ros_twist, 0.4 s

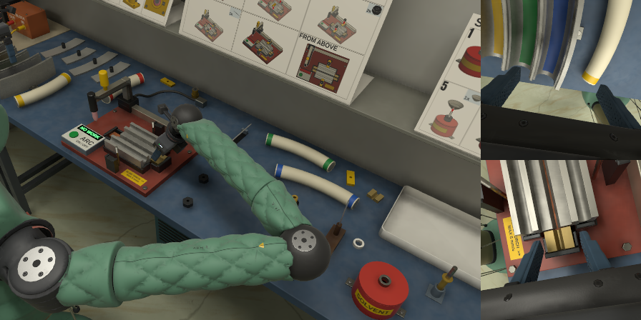R 577 -69 82, -2 49 -87, 100 4 0, 53. L 507 652 166, 0 0 -100, 0 -100 0, 110. Camera -111 -808 992, 62 40 -68, 60 -79 8

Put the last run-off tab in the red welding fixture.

right_twist: {linear: {x: 0.106, y: -0.181, z: 0.058}, angular: {x: -0.10, y: -0.06, z: -0.51}}
right_gripper: {position: 0.053}
left_twist: {linear: {x: -0.003, y: 0.000, z: 0.001}, angular: {x: 0.00, y: 0.00, z: 0.00}}
left_gripper: {position: 0.110}
